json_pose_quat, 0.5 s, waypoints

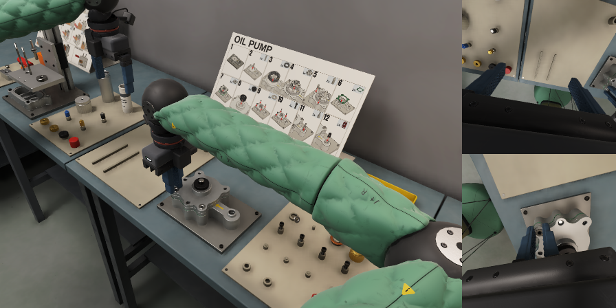R 628 81 849, 0 0 -100, 100 0 0, 14. L 699 361 982, -1 0 -100, 0 -100 0, 110. Base. Camera 251 -380 1388, 62 50 -61, 64 -77 3
{"right": {"position": [0.628, 0.081, 0.849], "rotation": [0.000, -0.707, -0.708, -0.002], "gripper": 0.014}, "left": {"position": [0.699, 0.361, 0.982], "rotation": [0.002, -1.000, -0.001, 0.003], "gripper": 0.110}, "base": [0.000, 0.000, 0.000]}

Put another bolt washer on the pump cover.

{"right": {"position": [0.627, 0.082, 0.849], "gripper": 0.029}, "left": {"position": [0.698, 0.361, 0.983]}}
